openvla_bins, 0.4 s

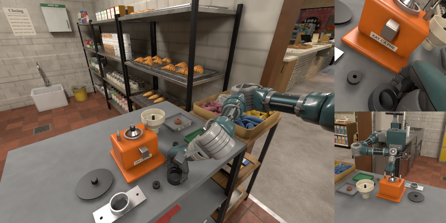R 28 216 526, -10 91 40, -60 -38 71, 37, tips 15 11 124, 15 81 125, 6 44 74, -10 41 66, -21 39 59. Base. Camera 467, -1 -88 -48

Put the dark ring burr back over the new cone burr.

128 128 128 128 128 128 48 131 161 118 132 96 117 128 128 126 128 128 126 128 128 126 128 128 128
